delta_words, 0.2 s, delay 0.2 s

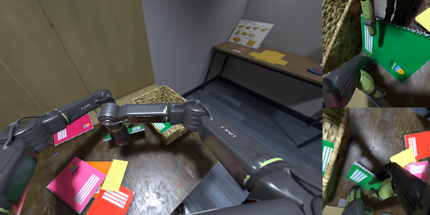R -181 512 321, -23 71 67, 24 71 -67, 30, tips 15 24 124, 21 69 125, 4 69 126, -13 70 121, -28 72 109. L -256 586 418, -34 94 0, -94 -34 1, 80, tips 15 0 124, 22 -96 125, 4 -95 125, -12 -95 122, -27 -95 107. Base. Head -8 46. Camera 1356, 0 72 69, 100 0 0

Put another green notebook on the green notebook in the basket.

R right 1 away 1 tipaway 0 close 10t500505500i500494500m500494500r500496500l500495500 L down 1 tipaway 0 open 1t500500500i499498500m500501500l500500500 B500500500 E501500
